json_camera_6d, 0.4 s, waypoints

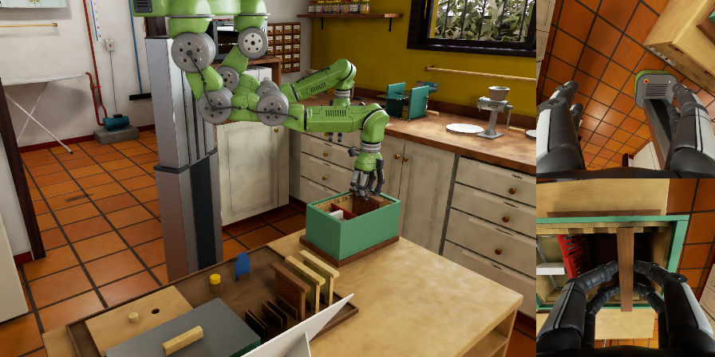R 321 51 1344, 1 93 38, 82 -22 53, 15, tips 18 -15 147, 18 16 146, -18 16 146, -18 -15 146. L 296 -185 1687, 1 93 38, -40 35 -85, 126, tips 18 74 147, 18 -74 147, -18 -74 147, -18 74 147. Base. Camera 725, -1 -93 -38
{"right": {"position": [0.321, 0.051, 1.344], "rotation": [-0.569, -0.305, 0.764, 0.822, -0.219, 0.525], "gripper": 0.015, "thumb": [0.018, -0.015, 0.147], "index": [0.018, 0.016, 0.146], "middle": [-0.018, 0.016, 0.146], "ring": [-0.018, -0.015, 0.146]}, "left": {"position": [0.296, -0.185, 1.687], "rotation": [0.915, 0.142, -0.377, -0.403, 0.350, -0.846], "gripper": 0.126, "thumb": [0.018, 0.074, 0.147], "index": [0.018, -0.074, 0.147], "middle": [-0.018, -0.074, 0.147], "ring": [-0.018, 0.074, 0.147]}, "base": [0.000, 0.000, 0.000]}

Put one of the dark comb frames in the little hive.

{"right": {"position": [0.321, 0.060, 1.347], "rotation": [-0.569, -0.303, 0.764, 0.822, -0.221, 0.525], "gripper": 0.000, "thumb": [0.018, -0.004, 0.143], "index": [0.018, 0.001, 0.139], "middle": [-0.018, 0.002, 0.140], "ring": [-0.018, -0.002, 0.141]}, "left": {"position": [0.295, -0.185, 1.687], "rotation": [0.915, 0.142, -0.377, -0.403, 0.351, -0.845], "gripper": 0.126, "thumb": [0.018, 0.074, 0.147], "index": [0.018, -0.074, 0.147], "middle": [-0.018, -0.074, 0.147], "ring": [-0.018, 0.074, 0.147]}, "base": [0.000, 0.000, 0.000]}
